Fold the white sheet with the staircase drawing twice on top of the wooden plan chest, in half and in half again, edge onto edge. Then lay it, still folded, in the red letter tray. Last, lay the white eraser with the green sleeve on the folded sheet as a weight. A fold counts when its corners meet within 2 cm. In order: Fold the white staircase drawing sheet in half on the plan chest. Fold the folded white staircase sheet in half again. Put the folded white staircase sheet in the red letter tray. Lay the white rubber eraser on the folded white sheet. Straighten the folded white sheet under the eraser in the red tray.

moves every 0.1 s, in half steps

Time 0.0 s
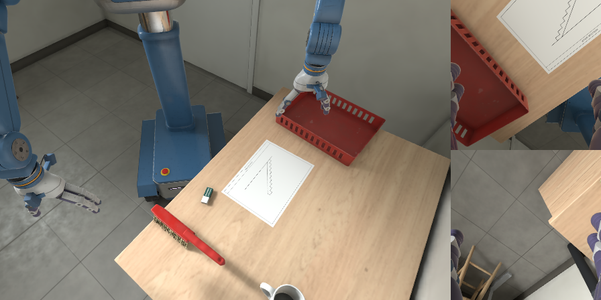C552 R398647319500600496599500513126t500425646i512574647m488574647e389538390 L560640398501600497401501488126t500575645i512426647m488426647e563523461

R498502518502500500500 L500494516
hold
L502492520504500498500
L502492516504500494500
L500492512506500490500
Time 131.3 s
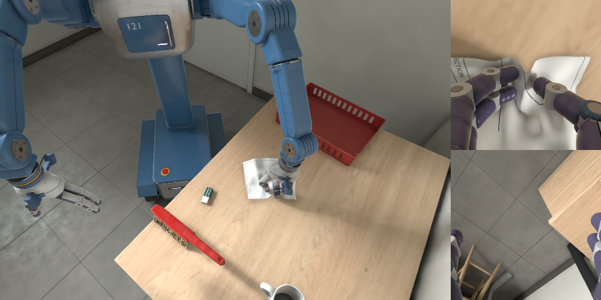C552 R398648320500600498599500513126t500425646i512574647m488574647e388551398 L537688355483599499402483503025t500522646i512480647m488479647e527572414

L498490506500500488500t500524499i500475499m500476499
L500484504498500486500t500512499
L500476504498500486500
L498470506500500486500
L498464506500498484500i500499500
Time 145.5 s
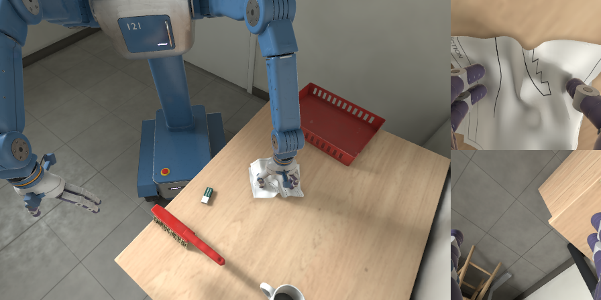C552 R398648320500600498599500513126t500425646i512574647m488574647e388551398 L542689360502600499400502496083t500551646i512451647m488451647e526566415

L500514504
L502512504
L502510506
L502508506
L500506506
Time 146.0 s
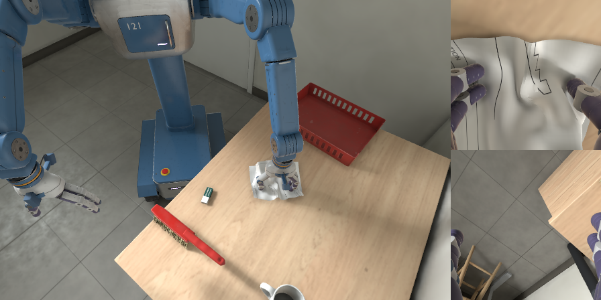C552 R398648320500600498599500513126t500425646i512574647m488574647e388551398 L542692360502600499400502496084t500552646i512450647m488450647e525569414

L500504506
L502504506i500499500
L502504506
L502504506500500498500
hold
hold
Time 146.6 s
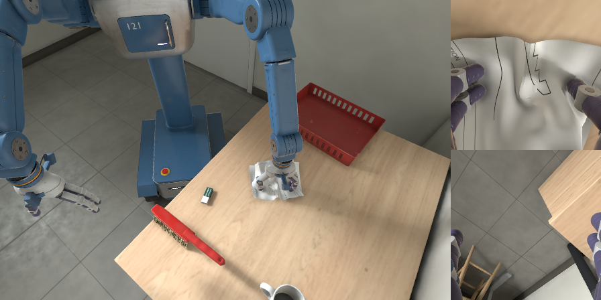C552 R398647320500600498599500513126t500425646i512574647m488574647e388551398 L542693360502600498400502496085t500552645i512450647m488449647e525570413

L502502506500500500500t500494500i500505500m500506500
L502502504t500488500i500511500m500512500
Li500512500
Lt500491500i500512500m500512500
Lt500494500i500505500m500510500
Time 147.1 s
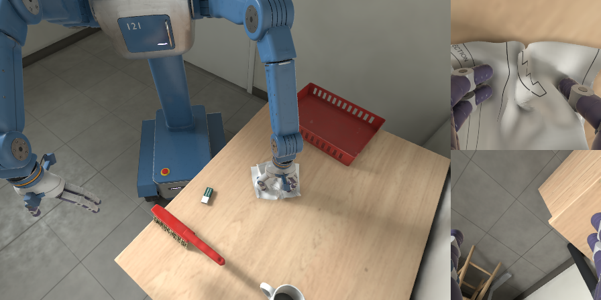C552 R398647320500600498599500513126t500425646i512574647m488574647e388551398 L542693360502600498400502496066t500542645i512460647m488458647e525570413

Lt500497500i500505500m500505500
L500504506t500496500i500504500m500505500
Lt500495500
hold
Lt500495500m500505500
L502502506
Lt500499500
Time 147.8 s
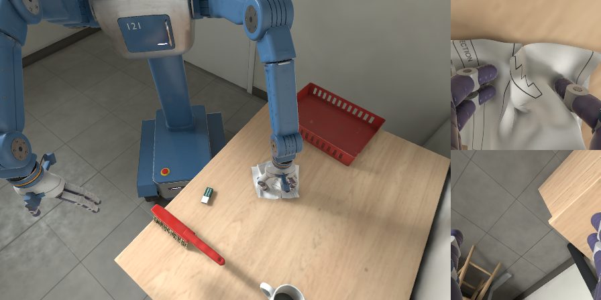C552 R398647320500600498599500513126t500425646i512574647m488574647e388551398 L542693360502600498400502496059t500538645i512463647m488461647e525570413

Li500501500m500505500
Lt500498500m500501500
Lt500493499i500505499m500504499
Lt500488499i500509499m500508499
Lt500485497i500511498m500511498
Li500512498m500511498
Lt500487497i500512498m500512498
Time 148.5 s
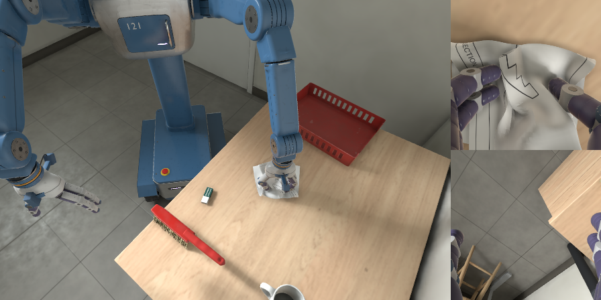C552 R398647320500600498599500513126t500425646i512574647m488574647e388551398 L542693360502600498400502496049t500532644i512467646m488465646e525570413

Lt500492499i500508499m500508499
L502502506t500496500i500504500m500505500
hold
Lt500499501m500501501
Li500501501
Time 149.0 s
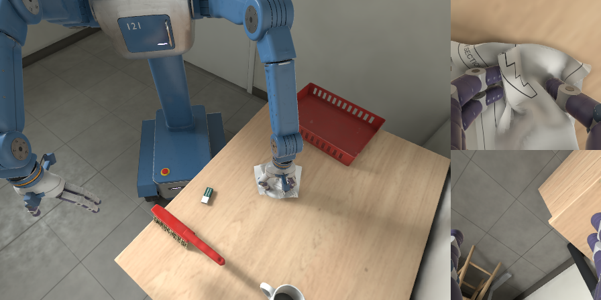C552 R398647320500600498599500513126t500425646i512574647m488574647e388551398 L542693360502600498400502496040t500529644i512472646m488470646e525570413

Lt500500501
L502500506t500501500i500499500m500499500
L502496506t500506500i500494500m500496500
L502490506t500510501i500490500m500492500
L500482506t500510501i500490500m500492500
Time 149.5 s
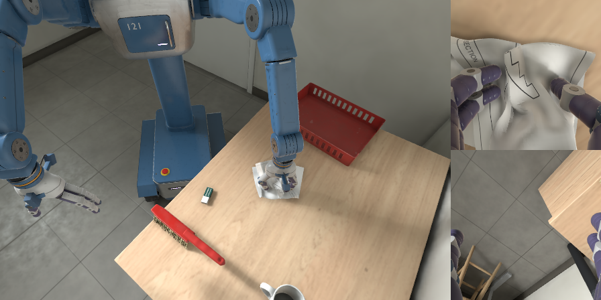C552 R398648320500600498599500513126t500425646i512574647m488574647e388551398 L542692360502600498400502496054t500536645i512465646m488464647e525569414

L500478504t500508500
L502476502t500504500
L502478500
L502482498
L502486496
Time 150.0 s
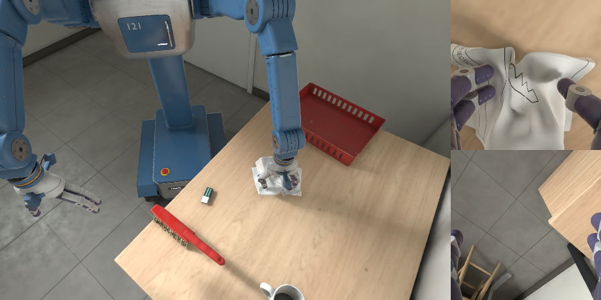C552 R398648320500600498599500513126t500425646i512574647m488574647e388551398 L542687359502600498400502496064t500541646i512461646m488461646e525566415

L502488496
L500492498
hold
hold
Lt500499500i500501500m500501500
L504498502t500495500i500505500m500505500
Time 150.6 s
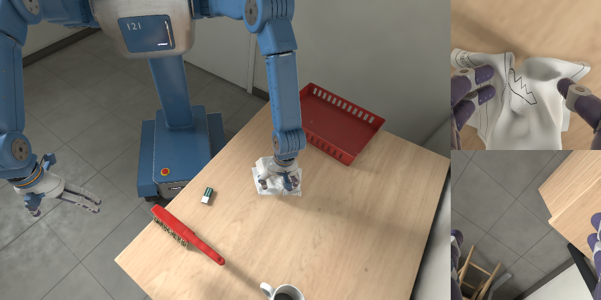C552 R398648320500600498599500513126t500425646i512574647m488574647e388551398 L542686357502600498400502496063t500541646i512461646m488461646e525566414

L506498496500500500500
L506500494t500495500i500505500m500505500
L506502494t500495500i500505500m500505500
L504506498t500495500i500505500m500505500
L504508502t500495500i500505500m500505500
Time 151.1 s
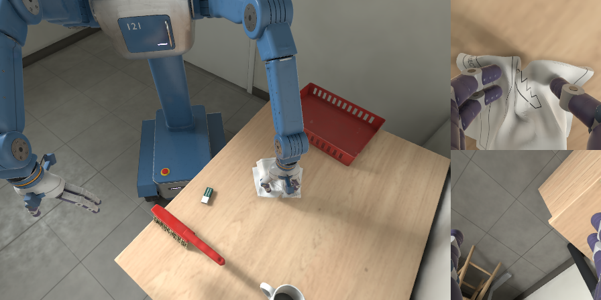C552 R398648320500600498599500513126t500425646i512574647m488574647e388551398 L543688355502600499400501496047t500533646i512468646m488469647e525569413

L502506504t500495500i500505500m500505500
L502504506t500495500i500505500m500505500
L500502506t500495500i500505500m500505500
L502500506t500495500i500505500m500505500
L502500504t500495500i500505500m500505500
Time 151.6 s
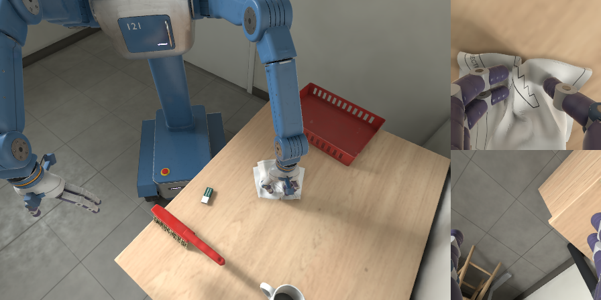C552 R398648320500600498599500513126t500425646i512574647m488574647e388551398 L543689355502600498400501496033t500526646i512476646m488476647e524570413

Lt500495500i500505500m500505500
Lt500495500i500505500m500505500
L500496506t500495500i500505500m500505500
L500494506t500495500i500505500m500505500
Lt500495500i500505500m500505500
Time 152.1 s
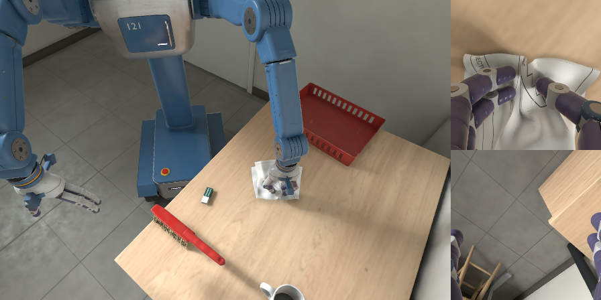C552 R398648320500600498599500513126t500425646i512574647m488574647e388551398 L543689355502600498400502496018t500518646i512483646m488483647e524570413

L500494506t500495500i500505500m500505500
Lt500495500i500505500m500505500
L502494506t500495500i500505500m500505500
Lt500495500i500505500m500505500
L502494506t500494500i500505500m500506500
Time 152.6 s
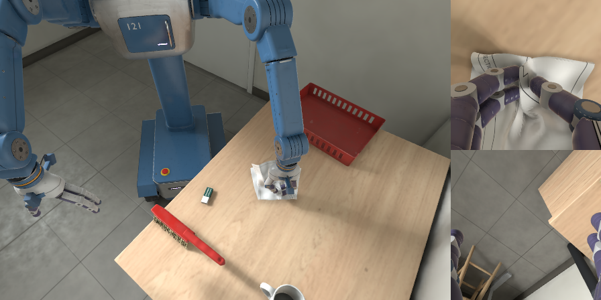C552 R398648320500600498599500513126t500425646i512574647m488574647e388551398 L543688355502600498400501496005t500511646i512489647m488489647e525570413

L500494506t500494500i500505500m500506500
L500494506t500494500i500506500m500506500
Lt500493499i500506499m500507499
Lt500497499i500507499m500508499
Lt500497498i500508499m500508498
